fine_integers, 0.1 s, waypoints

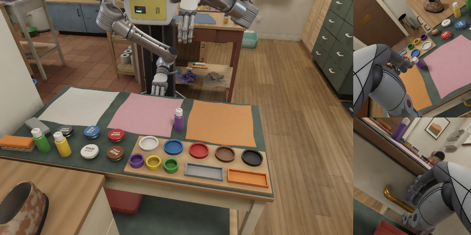R 610 165 730, 50 -1 -87, 87 -2 50, 23, tips 15 31 134, 25 70 135, 6 71 135, -11 71 131. L 615 278 1071, 0 0 -100, -100 0 0, 104, tips 9 10 133, 25 -112 135, 7 -113 135, -11 -113 131. Base. Camera 1505 383 1376, -77 -12 -63, -15 99 0
60977,16495,73008,19444,19061,5081,2325,1532,3078,13394,2465,6994,13525,630,7053,13504,-1113,7132,13126,61501,27773,107123,22200,-22203,-14,10370,877,991,13309,2491,-11246,13485,651,-11257,13531,-1137,-11328,13127,0,0,0

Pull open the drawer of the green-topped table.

61200,16397,72539,19381,19112,5046,2311,1503,3057,13397,2464,7012,13530,628,7002,13531,-1115,7127,13129,61500,27762,107133,22210,-22211,-13,10370,877,991,13309,2492,-11246,13485,651,-11257,13531,-1137,-11328,13127,-31,-43,-1
